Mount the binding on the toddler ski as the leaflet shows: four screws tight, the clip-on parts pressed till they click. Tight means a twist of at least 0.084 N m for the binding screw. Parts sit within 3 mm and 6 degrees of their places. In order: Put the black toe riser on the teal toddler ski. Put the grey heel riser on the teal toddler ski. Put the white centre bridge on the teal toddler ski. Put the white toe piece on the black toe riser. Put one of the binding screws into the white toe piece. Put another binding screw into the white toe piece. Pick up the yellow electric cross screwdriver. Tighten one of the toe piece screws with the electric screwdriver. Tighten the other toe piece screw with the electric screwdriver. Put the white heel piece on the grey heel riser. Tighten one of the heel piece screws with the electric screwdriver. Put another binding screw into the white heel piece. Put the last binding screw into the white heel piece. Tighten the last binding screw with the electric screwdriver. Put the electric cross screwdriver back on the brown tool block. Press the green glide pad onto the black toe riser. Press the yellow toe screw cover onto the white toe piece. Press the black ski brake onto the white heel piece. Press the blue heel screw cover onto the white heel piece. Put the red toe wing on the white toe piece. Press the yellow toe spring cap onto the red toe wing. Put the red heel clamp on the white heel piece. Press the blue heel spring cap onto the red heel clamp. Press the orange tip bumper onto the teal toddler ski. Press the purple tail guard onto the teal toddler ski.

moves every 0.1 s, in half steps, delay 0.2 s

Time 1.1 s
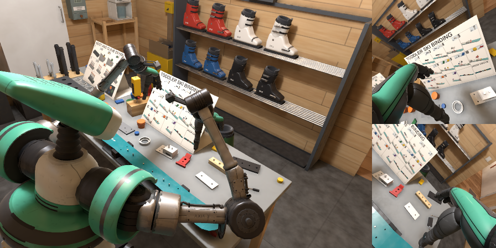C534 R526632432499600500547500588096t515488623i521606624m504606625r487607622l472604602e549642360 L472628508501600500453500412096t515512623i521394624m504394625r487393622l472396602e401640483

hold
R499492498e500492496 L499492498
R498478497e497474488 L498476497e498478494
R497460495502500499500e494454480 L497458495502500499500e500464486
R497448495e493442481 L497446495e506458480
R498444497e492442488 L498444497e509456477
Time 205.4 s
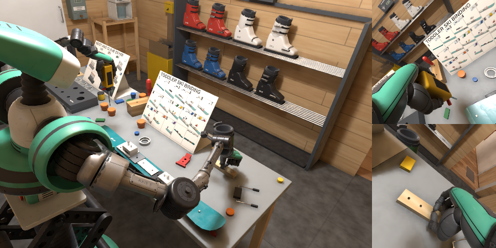C534 R558698464494600494570509571000t518540606i518559608m506545565r490542557l478541552e506643374 L416626535500600500429500429036t516479625i522428625m505428626r488437621l472432609e319606512

hold
hold
hold
R499504498
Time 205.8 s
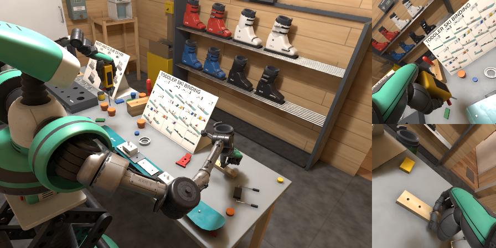C534 R558697465494600494570509571000t518540606i518559608m506545565r490542557l478541552e506643374 L416626535500600500429500429036t516479625i522428625m505428626r488437621l472432609e319605512

R497508499
R497510499
R499508498
R499506498
R499506498
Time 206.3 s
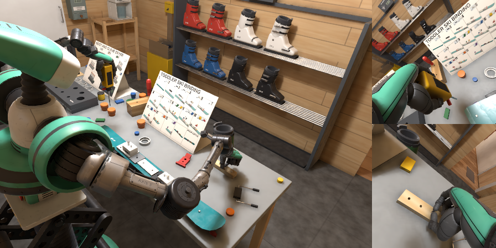C534 R558698465494600494570509571000t518540606i518559608m506545565r490542557l478541552e506643374 L416626535500600500429500429036t516479625i522428625m505428626r488437621l472432609e319606512

R499504498
hold
hold
hold
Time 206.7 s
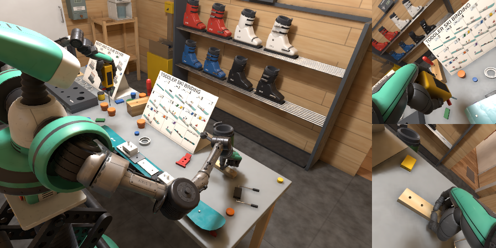C534 R558700464494600494570509571000t518539606i518559607m506545565r490542557l478541552e506644374 L416626535500600500429500429036t516479625i522428625m505428626r488437621l472432609e319606512

R499500498
R499502498
R500504500
R500504500
R499504498
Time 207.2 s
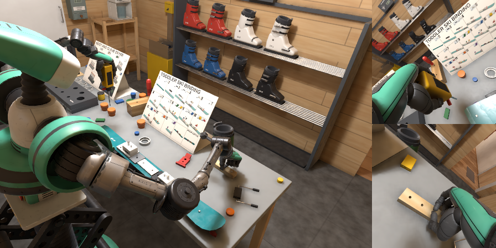C534 R558700464494600494570508571000t518540606i518559607m506545565r490542557l478541552e506644374 L416626535500600500429500429036t516479625i522428625m505428626r488437621l472432609e319605512

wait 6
Rt500502499i500498499
Rt500501500i500499500
Rt500499500i500501500
Rt500498500i500502500
Rt500497500i500503500
R500502500t500496500i499504501
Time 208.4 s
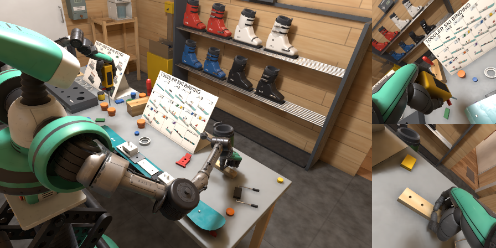C534 R558700464494600494570508571000t518539606i518559607m506545565r490542557l478541552e506644374 L416626535500600500429500429036t516479625i522428625m505428626r488437621l472432609e319606512

Ri499504501
hold
Ri499504501
Ri499503502
Ri499503502
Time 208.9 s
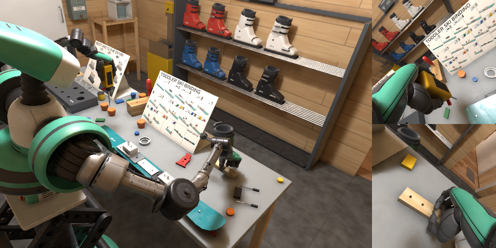C534 R558701464494600494570508571004t518535606i518562606m506545565r490542557l478541552e506644374 L416626535500600500429500429036t516479625i522428625m505428626r488437621l472432609e319606512

Ri499503502
Rt500504501i500497502m500499510r500498509l501498508
hold
Rt500503500i501496501
Rt500501500i501495500
Ri501495500
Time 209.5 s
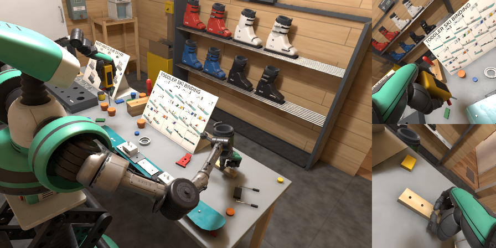C534 R558700465495600494570508571000t518538607i518560608m507543573r490540565l479539559e506644374 L416626535500600500429500429036t516479625i522428625m505428626r488437621l472432609e319605512

Rt500498500i500498500
Rt500498499i500499499m500500499r500500499l500500499
Rt500500498i500497498m500500497r500500497l500500497
hold
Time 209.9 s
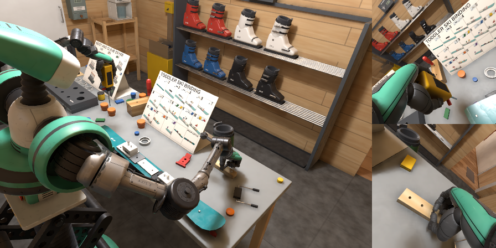C534 R558700465494600494570508571000t518537606i519557608m506544574r490540566l479539560e506644374 L416626535500600500429500429036t516479625i522428625m505428626r488437621l472432609e319606512

Rt500502499i500496499m500500497r500500497l501500497
Rm500500497r500500497l501501497
Rm500500497r500500497
Rm500500497r500500497l500500498
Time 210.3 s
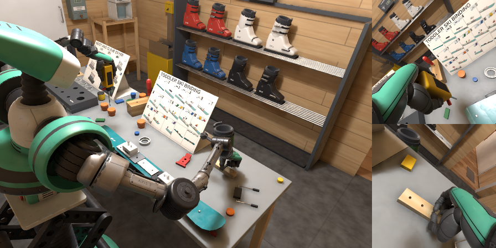C534 R558700465494600494570508571000t518537605i519557607m507544571r490540563l479539556e506644374 L416626535500600500429500429036t516479625i522428625m505428626r488437621l472432609e319606512

Rm500500497r500501498l500500498
Rm500500497r500501498l500501498
Rm500500497
Rm500501498r499501499l500501499
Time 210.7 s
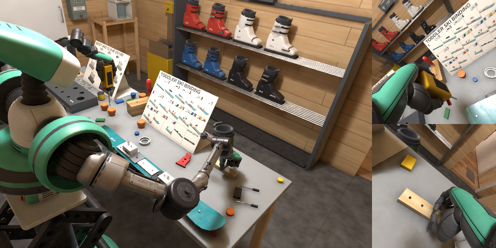C534 R558700465494600494570508571000t518537605i519557607m507544567r491540559l479540553e506644374 L416626535500600500429500429036t516479625i522428625m505428626r488437621l472432609e319606512

R499500498t500501500i500498500m500501500
R498500497t500499500i500499500m500500502r500500501l500499501
R498500497502500499500i500501500l500499501
R498500497505500497500t500498500i500502500
R497500495506500494500t500497500i500502500
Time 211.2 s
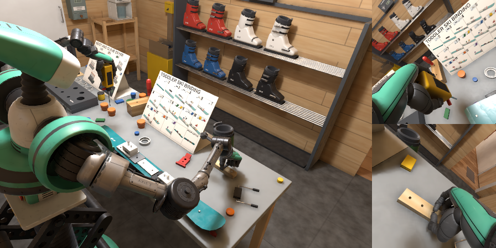C534 R558700465494600494570508571000t518537605i518557608m507545565r490541558l479541553e506644374 L416626535500600500429500429036t516479625i522428625m505428626r488437621l472432609e319606512

R497500495507500493500t500496501i500503500
R497500495506500494500t500496501i499504500
Rt500498500i499503499
Ri499502499
